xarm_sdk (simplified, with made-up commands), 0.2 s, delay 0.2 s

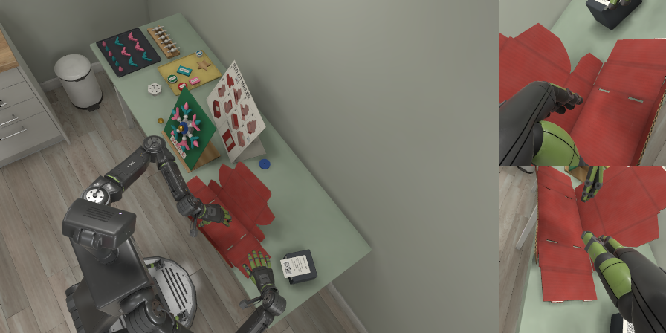R 449 -270 976, 2 7 -100, 32 95 7, 29, tips 56 104 75, 27 143 97, 4 154 102, -18 145 97, -40 123 85. L 414 14 973, 0 0 -100, -91 42 1, 96, tips 15 13 123, 21 -105 125, 4 -107 125, -12 -107 122, -28 -103 103. Base. Camera 165 -415 2444, 31 36 -88, 86 -51 10
right.set_servo_cartesian([449.0, -269.7, 975.8, 175.9, -0.4, 161.4])
right.set_gripper_position(261)
right.move_thumb(55.6, 103.9, 74.6)
right.move_index(26.8, 142.9, 97.2)
right.move_middle(4.2, 153.7, 102.1)
right.move_ring(-18.1, 145.0, 97.3)
right.move_little(-40.2, 122.9, 85.0)
left.set_servo_cartesian([413.8, 14.2, 973.4, 179.7, 0.0, -114.5])
left.set_gripper_position(850)
left.move_thumb(15.3, 12.7, 122.9)
left.move_index(21.2, -104.6, 124.6)
left.move_middle(4.0, -106.5, 125.3)
left.move_ring(-12.3, -106.9, 121.8)
left.move_little(-28.0, -103.0, 103.0)
base.move(0.0, 0.0, 0.0)

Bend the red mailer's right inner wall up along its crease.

right.set_servo_cartesian([448.8, -269.9, 976.2, 175.9, -0.4, 161.4])
right.set_gripper_position(259)
right.move_thumb(55.2, 104.0, 74.7)
right.move_index(26.7, 143.0, 97.1)
right.move_middle(4.3, 153.7, 101.8)
right.move_ring(-18.1, 144.9, 97.4)
right.move_little(-40.2, 123.0, 84.9)
left.set_servo_cartesian([431.5, 18.1, 973.8, 179.7, 0.0, -116.4])
left.move_thumb(15.1, 11.9, 123.3)
left.move_index(21.3, -106.3, 124.3)
left.move_middle(3.9, -106.7, 125.3)
left.move_ring(-12.2, -106.3, 121.8)
left.move_little(-28.4, -104.1, 102.1)
base.move(-16.6, -19.0, 2.1)
